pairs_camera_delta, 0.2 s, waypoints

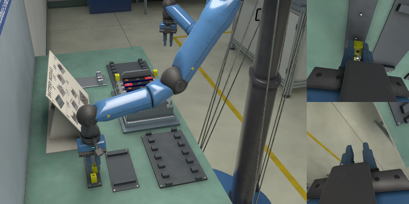R 85 -338 2011, 0 85 53, -98 -10 16, 24. L -215 234 1259, 0 85 53, 96 -14 23, 19. Base. Camera 895, 0 -85 -53

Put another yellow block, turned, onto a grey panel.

R: position x=+1 y=+0 z=+0 rotation rx=+0.2 ry=+0.1 rz=-0.2 | L: position x=+9 y=-38 z=+8 rotation rx=+0.0 ry=-6.8 rz=-4.2 grip=-9 | base forward=+0 left=+1 turn_left=-0.1
